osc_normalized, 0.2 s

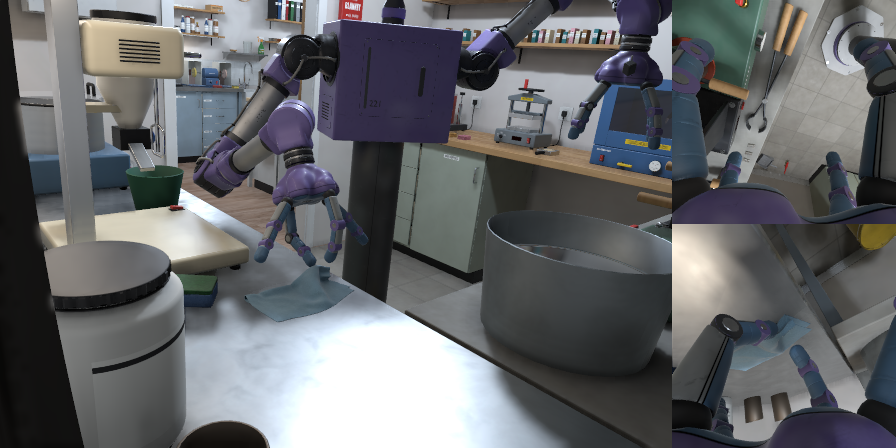R 511 -295 50, 44 16 -88, 72 53 45, 29, tips 0 -24 179, 146 0 157, 0 24 179, -146 0 157. L 444 406 299, 0 0 -100, 0 -100 0, 195, tips 0 110 179, 110 0 179, 0 -110 179, -110 0 179. Camera 1398 -534 414, -91 27 -31, 27 96 7

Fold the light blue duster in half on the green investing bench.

[-0.019, -0.046, 0.115, -0.024, 0.001, 0.101, 0.69, 0.000, 0.000, 0.000, 0.000, 0.000, 0.000, 0.000, 0.000, 0.000, 0.000, 0.000, 0.000, 0.000, 0.000, 0.000, 0.000, 0.000, 0.000, -1.00, 0.000, 0.000, 0.000, 0.000, 0.000, 0.000, 0.000, 0.000, 0.000, 0.000, 0.000, 0.000]
